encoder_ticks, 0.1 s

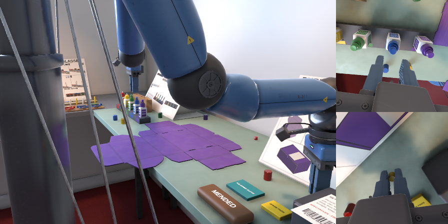R joints -20 20 68 0 -88 27, 527 -51 34, 0 0 -100, -11 -99 0, 12. L joints 95 27 77 0 -104 -74, 35 729 147, 0 0 -100, 35 -93 0, 30. Torso joints 709. Base. Camera 174 -622 366, 2 97 -24, 100 -2 -1
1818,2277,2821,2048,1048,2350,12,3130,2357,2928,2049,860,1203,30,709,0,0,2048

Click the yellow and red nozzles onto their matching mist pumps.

1818,2272,2893,2048,979,2350,0,3130,2357,2927,2049,860,1203,30,709,0,0,2048
